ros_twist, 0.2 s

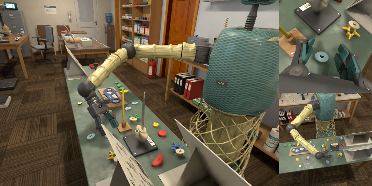R 805 -229 797, -19 61 -77, 95 30 0, 65. Base. Camera 1103 365 1316, -57 -70 -44, -78 62 3

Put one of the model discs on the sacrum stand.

twist: {linear: {x: -0.007, y: -0.016, z: -0.077}, angular: {x: 0.01, y: 0.00, z: -0.03}}
gripper: {position: 0.065}
cmd_vel: {linear: {x: 0.000, y: 0.000}, angular: {z: 0.00}}
